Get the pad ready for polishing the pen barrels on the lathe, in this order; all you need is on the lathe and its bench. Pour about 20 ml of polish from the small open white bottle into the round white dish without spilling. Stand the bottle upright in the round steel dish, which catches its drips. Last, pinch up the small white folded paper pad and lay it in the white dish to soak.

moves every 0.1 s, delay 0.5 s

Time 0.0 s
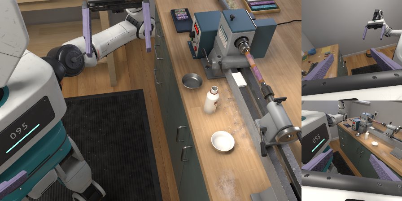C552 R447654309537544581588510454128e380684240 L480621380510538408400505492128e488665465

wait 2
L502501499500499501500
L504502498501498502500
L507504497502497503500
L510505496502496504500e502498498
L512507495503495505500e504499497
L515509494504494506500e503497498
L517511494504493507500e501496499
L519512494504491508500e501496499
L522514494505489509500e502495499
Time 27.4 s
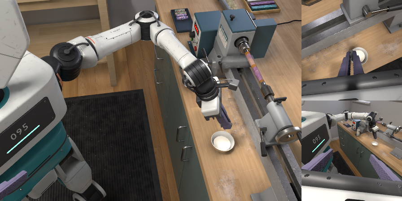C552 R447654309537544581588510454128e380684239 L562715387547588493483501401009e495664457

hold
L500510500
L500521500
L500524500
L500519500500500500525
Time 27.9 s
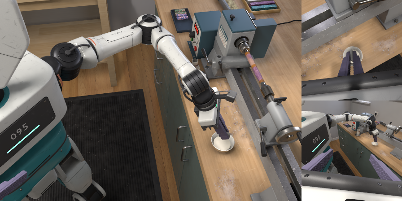C552 R447654309537544581588510454128e380684239 L561718384547588491480500402009e496665457

L500511500
hold
L500501500
hold
hold
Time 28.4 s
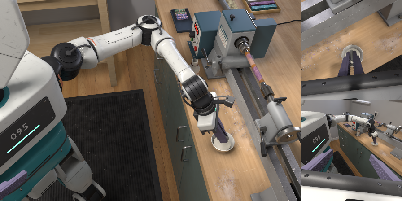C552 R447654309537544581588510454128e380684239 L561726384547588491480500402009e495667457

hold
hold
hold
hold
hold
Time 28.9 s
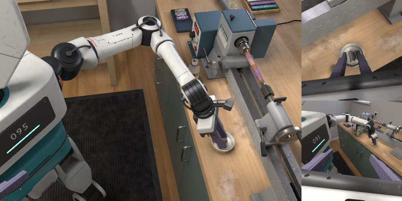C552 R447654309537544581588510454128e380684239 L561728384547588491480500402034e495667457

L500498500
L500490500
L498479500500500500515
L494468501
L491461502500500500530
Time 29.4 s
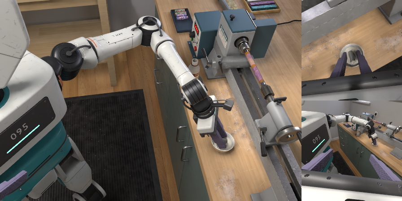C552 R447654309537544581588510454128e380684239 L561728384547588491480500402034e495667457

L488459502
L488460502500500500529
L490468502
L493478502
L496490501
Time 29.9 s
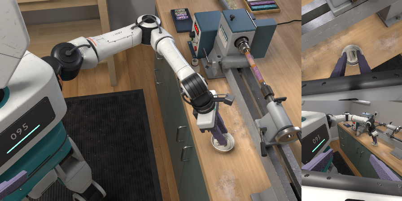C552 R447654309537544581588510454128e380684239 L560717384547588491480500402034e495664458

L499497500
hold
hold
hold
hold
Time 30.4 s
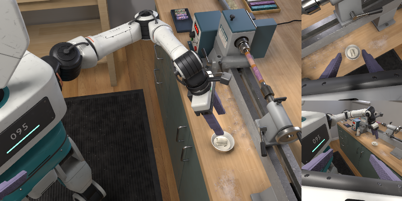C552 R447654309537544581588510454128e380684239 L554700385547588491480500402070e495661458

hold
hold
hold
hold
hold
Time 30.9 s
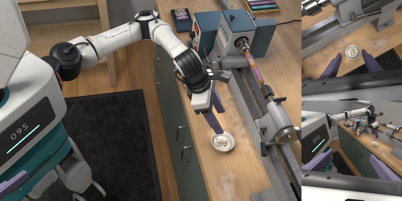C552 R447654309537544581588510454128e380684239 L554699385547588491480500402070e495661458

hold
hold
hold
hold
hold
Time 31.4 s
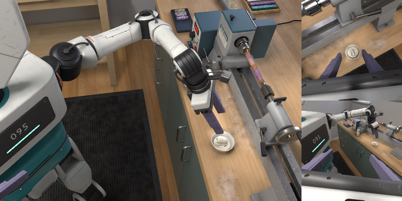C552 R447654309537544581588510454128e380684239 L554699385547588491480500402070e495661458

hold
hold
hold
hold
hold
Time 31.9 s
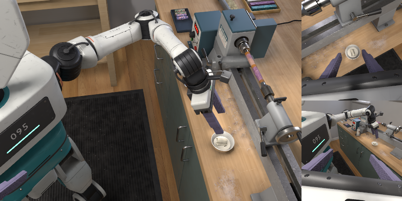C552 R447654309537544581588510454128e380684239 L554699385547588491480500402070e495661458

done
